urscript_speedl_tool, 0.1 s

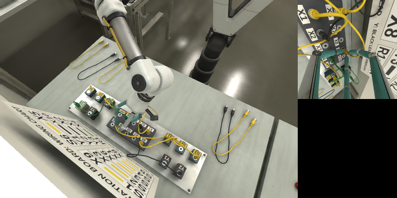R -137 605 183, -55 78 -29, -76 -62 -21, 20, tips 0 -22 199, 10 6 199, -14 5 200. Base. Camera 688, -2 89 46, 100 2 0

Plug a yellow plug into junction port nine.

speedl(in_tool([0.000, 0.000, 0.000, 0.00, 0.00, 0.00]), a=5)
rq_move(223)
set_thumb([0.000, 0.000, 0.000])
set_index([0.000, 0.000, 0.000])
set_middle([0.021, 0.005, -0.003])
set_base([0.000, 0.000, 0.00])
